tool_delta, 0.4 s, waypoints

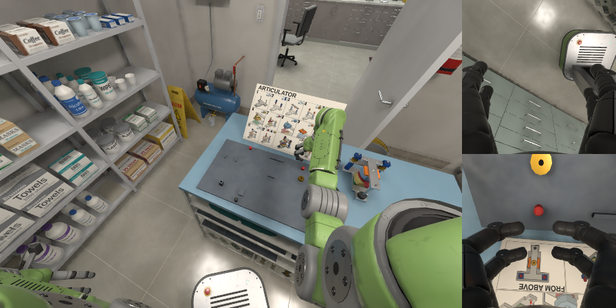R 357 628 488, 4 100 8, -95 1 32, 31, tips 19 -24 131, 18 24 131, -18 24 131, -18 -24 131. L -484 610 11, 0 100 0, 98 0 17, 126, tips 18 74 147, 18 -74 147, -18 -74 147, -18 74 147. Base. Head -10 50. Camera 696, 0 77 64, 100 0 0

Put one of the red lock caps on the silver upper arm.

R502500558499499500501i500500500m500500500r500500500 L500501500 B500500500
